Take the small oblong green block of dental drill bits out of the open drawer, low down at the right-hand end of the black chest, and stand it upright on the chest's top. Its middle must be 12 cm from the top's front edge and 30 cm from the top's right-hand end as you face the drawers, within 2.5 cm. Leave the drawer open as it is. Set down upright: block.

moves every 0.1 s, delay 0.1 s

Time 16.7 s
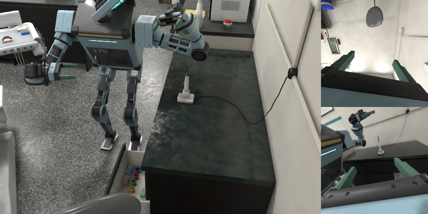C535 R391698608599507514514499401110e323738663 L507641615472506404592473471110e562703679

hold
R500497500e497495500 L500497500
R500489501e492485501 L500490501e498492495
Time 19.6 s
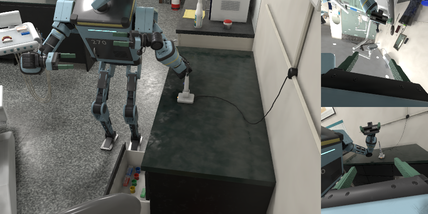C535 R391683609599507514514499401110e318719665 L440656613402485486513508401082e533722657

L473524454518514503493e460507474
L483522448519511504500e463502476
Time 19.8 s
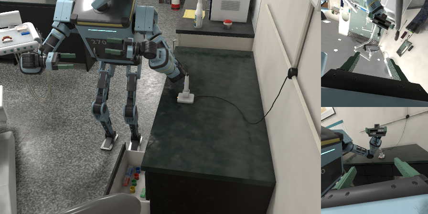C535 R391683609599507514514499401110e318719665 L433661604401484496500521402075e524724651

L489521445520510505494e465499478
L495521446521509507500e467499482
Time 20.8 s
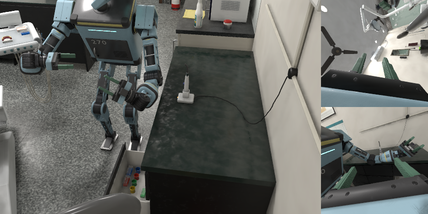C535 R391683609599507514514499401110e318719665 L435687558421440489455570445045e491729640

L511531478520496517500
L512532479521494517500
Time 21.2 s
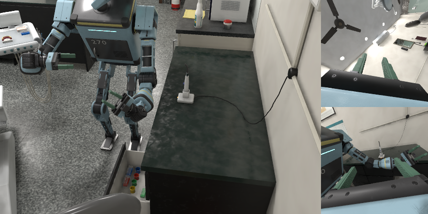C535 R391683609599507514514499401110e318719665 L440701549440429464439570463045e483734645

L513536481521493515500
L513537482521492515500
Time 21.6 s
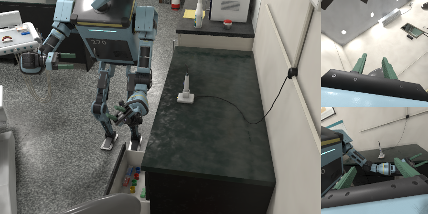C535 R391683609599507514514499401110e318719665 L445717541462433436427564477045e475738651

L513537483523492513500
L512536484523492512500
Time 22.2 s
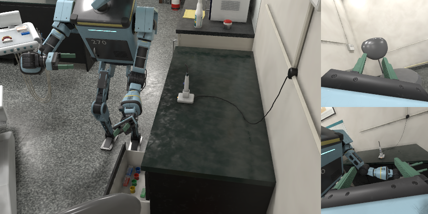C535 R391683609599507514514499401110e318719665 L454741531491468406413549492045e465741658

L512531490524494510500
L511531492525494510500
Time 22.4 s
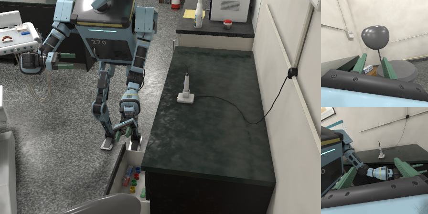C535 R391683609599507514514499401110e318719665 L457748529497485401410543496045e462740659

L510530493525495509500
L508531496525496508500
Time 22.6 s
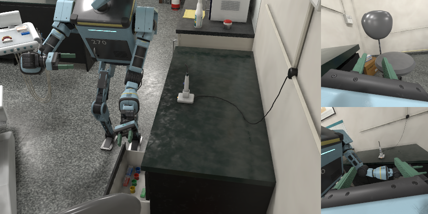C535 R391683609599507514514499401110e318719665 L459755528502504400407536500045e460740659

L508532497526497508500
L506532499526498508500
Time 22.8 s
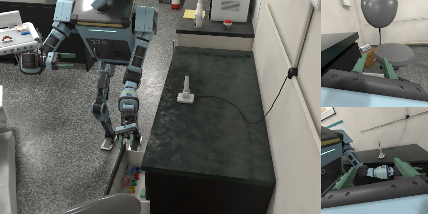C535 R391683609599507514514499401110e318719665 L461762527503523403405529504045e458738657

L505533500526498508500
L503533501527500507500
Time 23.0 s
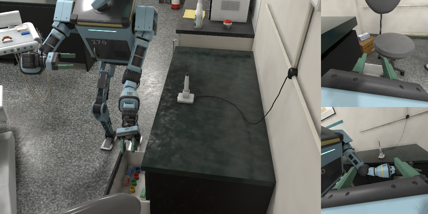C535 R391683609599507514514499401110e318719665 L462769527502541409403522507045e457736654

L503531502526501506500
L504529504525502506500
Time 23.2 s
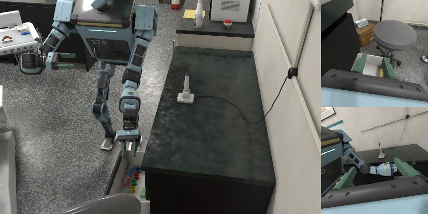C535 R391683609599507514514499401110e318719665 L462776527499558419402515511045e458733649

L503525505522502506500
L503519505518502505500
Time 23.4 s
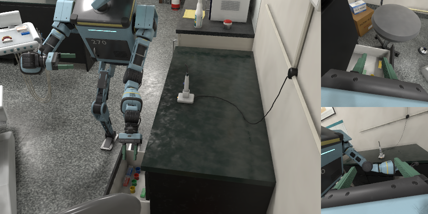C535 R391683609599507514514499401110e318719665 L463782528495572431401508515045e461729644

L502514505514502504500
L502507503508501502500
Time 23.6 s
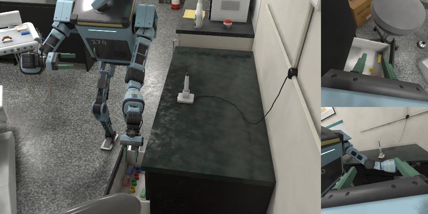C535 R391683609599507514514499401110e318719665 L463786529491580440401502517045e464725638

hold
hold
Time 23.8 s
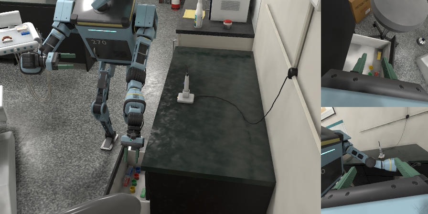C535 R391683608599507514514499401110e318719665 L464787530490582444402500517045e466723636

hold
R500501500 L500502500
R500506500e499505500 L500506501e503508501
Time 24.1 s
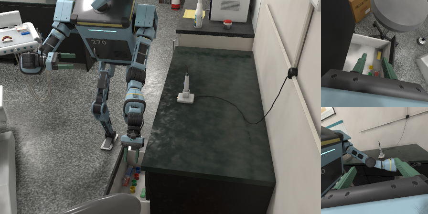C535 R391683609599507514514499401110e318719665 L464787530490582444402500517045e466723636

R500512500e498511500 L500512501e504516501
R500517499501500500500e497516499 L500519502501501500500e503522501
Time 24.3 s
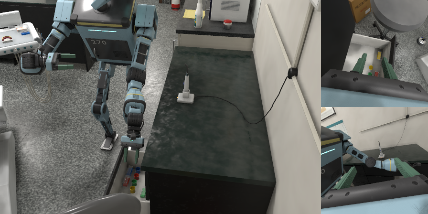C535 R391684609599507514514499401110e317719665 L464788530490582444402500517045e467724636

R500520499e498520499 L500521500e502523500
R500525500e499523501 L500525500500500500500e503524499
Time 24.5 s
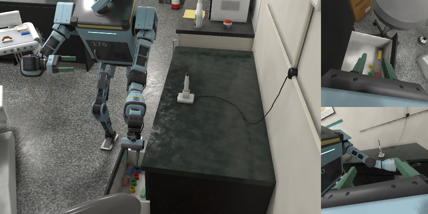C535 R391688608599507514514500401110e317723665 L464792531490582444402500518045e468728636

R500526500e498523501 L500525499e504523499
R500525500e498523501 L500524500e503524500
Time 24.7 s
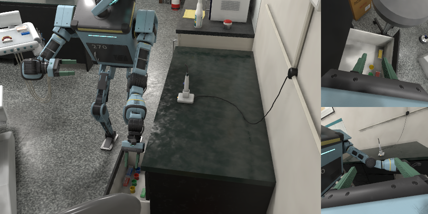C535 R391693608599506514514500401110e317728665 L464798531490583444402500518045e468733636

R500520500e499521499 L500520500e501524501
R500518500e498520499 L500520500e500523501
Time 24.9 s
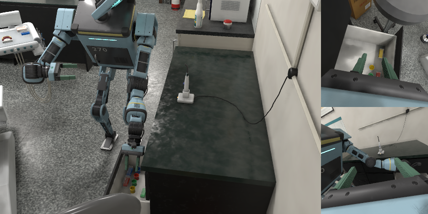C535 R391699608599506514514500401110e316733665 L464803531490583444402500518045e469739636

R500518500e498520498 L500519500e500524501
R500520499e498521499 L500520500e500525501
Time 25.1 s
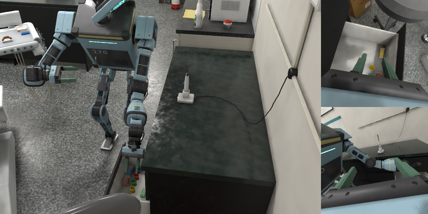C535 R391703608599507514514500401110e316737665 L464808531490583444402500518045e469744636

R500520499e498521498 L500520500e500525501
R500520500e498522499 L500520499e500525500
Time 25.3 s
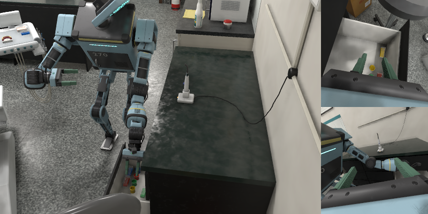C535 R391707608599507514514500401110e316742665 L464812531490583444402500518045e469749636

R500520500e498522499 L500520500e501526501
R500521500e498522499 L500520500e501526501
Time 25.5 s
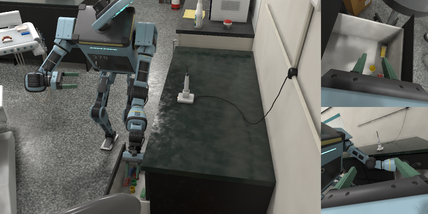C535 R391712608599507514514500401110e315747664 L464817531490583444402500518045e469755637

R500519500e497522498 L499519500e500526501
R500519500e497522497 L499519499e500527501
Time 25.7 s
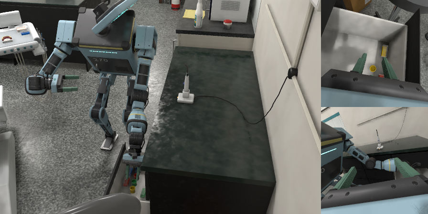C535 R391717608599507514514500401110e315752664 L464821531490583444402500518045e469760637

R500520500e497523497 L500520500e500528501
R500520500e498524497 L500521500e501528501
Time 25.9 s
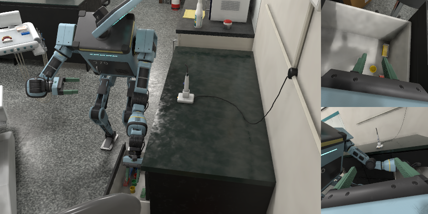C535 R391721608599507514514500401110e314756663 L464825530490582444402500518045e469766637

R500518500e497523497 L499518500e501528501
R500517500e497522496 L500517499e502529501
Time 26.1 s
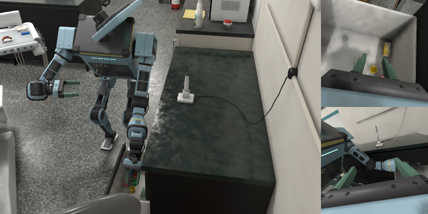C535 R391725608599507514514500401110e314762663 L464830530490583444402500518045e470772637

R500515501e496522495 L500514499e502530502
R500510501499500500500e497517495 L500509499e502525502
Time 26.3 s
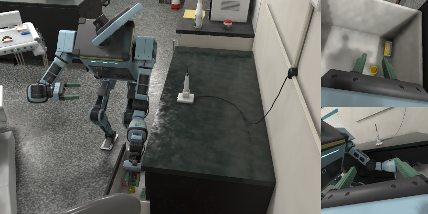C535 R391729608599507514514500401110e313767662 L464833530490583444402500518045e470779638

L500502499499500500500e503513501
R500500501
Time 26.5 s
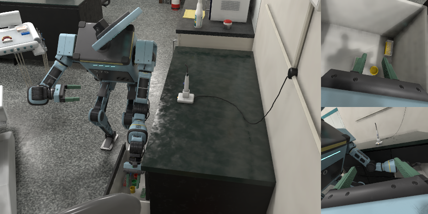C535 R391732608599507514514499401110e312771660 L464836530490583444402500518045e470785638

hold
hold
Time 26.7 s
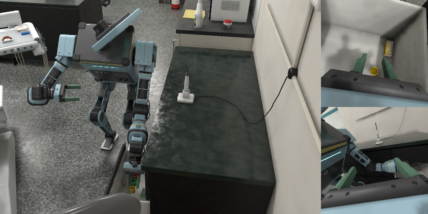C535 R391731609599507514514499401110e312771660 L464835530490582444402500518045e471786638

hold
L508508501500496501500
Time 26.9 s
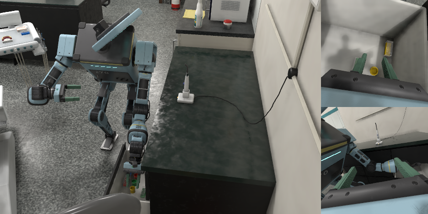C535 R391731609599507514514499401110e312771660 L464835530490582444402500518045e471785638

L518515502500492501500
L524514502500491500500
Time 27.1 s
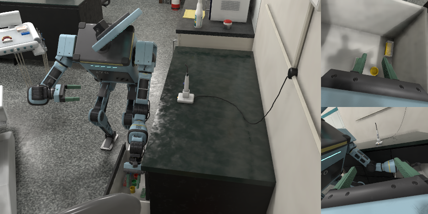C535 R391731609599507514514499401110e312771660 L465836530491582443401500515045e471786638

R500500500 L525509501500492500500
L521509502500493500500
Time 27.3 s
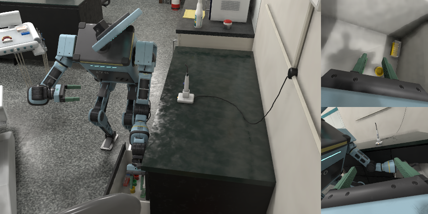C535 R391731608599507514514499401110e312771660 L470840530495582443400500508045e472786639

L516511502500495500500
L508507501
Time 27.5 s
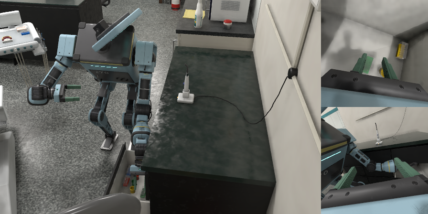C535 R391731609599507514514499401110e312771660 L475841531498582443400500503045e474787639

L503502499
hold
